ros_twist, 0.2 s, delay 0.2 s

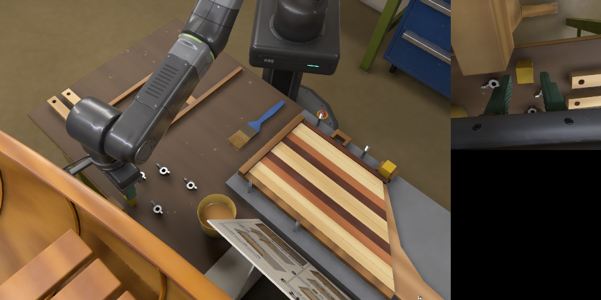R 685 -345 73, 0 0 -100, -62 -79 0, 36. Base. Camera 1040 -97 846, -52 -6 -85, -14 99 2

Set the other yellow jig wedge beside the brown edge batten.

twist: {linear: {x: 0.001, y: 0.002, z: -0.032}, angular: {x: 0.00, y: 0.00, z: -0.02}}
gripper: {position: 0.036}
cmd_vel: {linear: {x: 0.000, y: 0.000}, angular: {z: 0.00}}
